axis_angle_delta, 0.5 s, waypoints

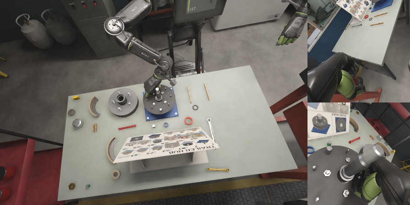R 468 -335 922, 4 2 -100, 38 -93 0, 3, tips 17 34 106, 18 60 107, 7 43 70, -10 40 62, -21 40 56. L 322 398 1015, 0 1 -100, -76 64 0, 8, tips 18 -31 106, 18 -63 108, 7 -43 74, -10 -40 66, -22 -39 60. Base. Camera 893 -296 1761, -41 -5 -91, 13 99 -11

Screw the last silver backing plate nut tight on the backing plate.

right position: 0.0 -0.1 0.0; rotation: -0.01 0.00 1.00 54.7; gripper: 0.7; thumb: 0.0 -0.3 0.0; index: 0.0 0.3 0.0; middle: 0.0 0.0 0.2; ring: 0.0 0.0 0.2; little: 0.0 0.0 0.2
left position: -0.1 -0.1 0.1; gripper: 0.7; thumb: 0.0 0.0 0.0; index: 0.0 0.1 0.0; middle: 0.0 0.0 0.0; ring: 0.0 0.0 0.0; little: 0.1 0.0 -0.1
base: 0.0 0.0 0.0
